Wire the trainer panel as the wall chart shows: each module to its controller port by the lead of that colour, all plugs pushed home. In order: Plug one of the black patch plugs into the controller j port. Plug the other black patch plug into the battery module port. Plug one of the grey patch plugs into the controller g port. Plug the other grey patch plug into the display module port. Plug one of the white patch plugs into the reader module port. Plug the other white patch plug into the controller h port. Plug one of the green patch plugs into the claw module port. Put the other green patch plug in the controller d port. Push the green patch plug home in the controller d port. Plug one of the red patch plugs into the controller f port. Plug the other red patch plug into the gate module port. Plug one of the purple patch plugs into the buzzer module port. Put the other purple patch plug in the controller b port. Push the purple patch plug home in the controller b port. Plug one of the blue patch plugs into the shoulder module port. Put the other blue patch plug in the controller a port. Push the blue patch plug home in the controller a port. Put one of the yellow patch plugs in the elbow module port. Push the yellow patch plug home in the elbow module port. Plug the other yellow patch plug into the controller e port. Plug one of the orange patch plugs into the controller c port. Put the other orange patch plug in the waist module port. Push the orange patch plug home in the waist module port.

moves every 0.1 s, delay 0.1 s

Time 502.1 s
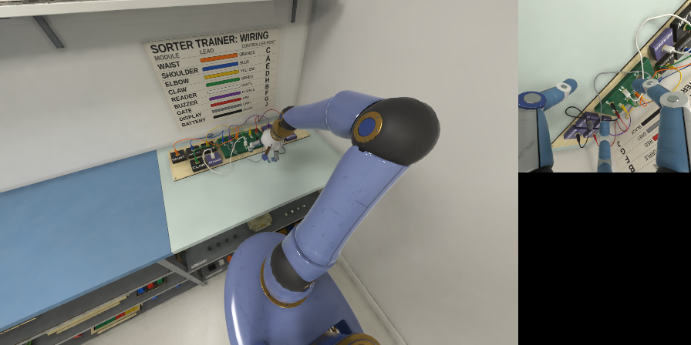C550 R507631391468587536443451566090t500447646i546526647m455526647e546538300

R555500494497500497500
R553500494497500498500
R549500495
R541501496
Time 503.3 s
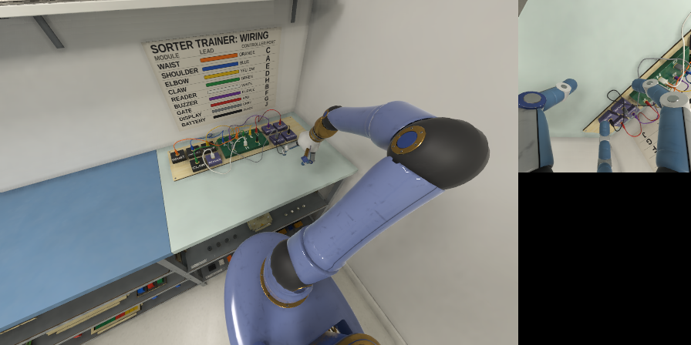C550 R540631388471590533441457568090t500447646i546526647m455526647e559542293

hold
hold
hold
hold
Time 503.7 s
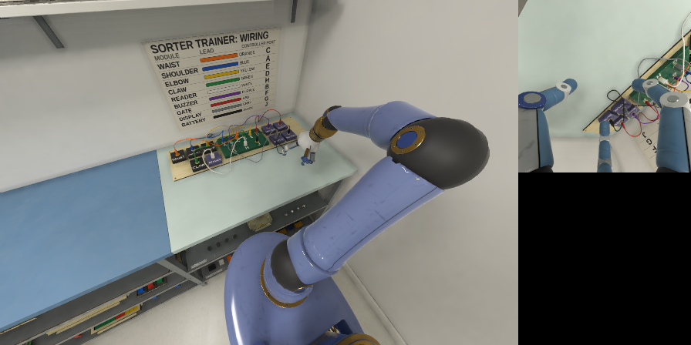C550 R540631388471590533441457568090t500447646i546526647m455526647e559542293

done
